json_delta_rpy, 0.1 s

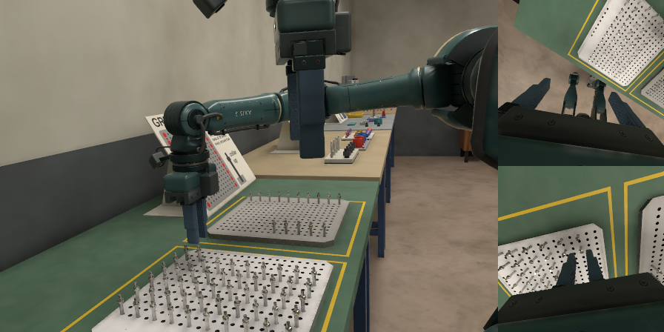R 571 -152 66, 0 0 -100, -33 -94 0, 20. L 397 126 268, 0 0 -100, 0 -100 0, 110. Base. Camera 436 520 319, 5 -98 -19, -100 -4 -7

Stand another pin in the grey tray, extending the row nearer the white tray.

{"right": {"position": {"x": -0.1, "y": 0.4, "z": -0.8}}}
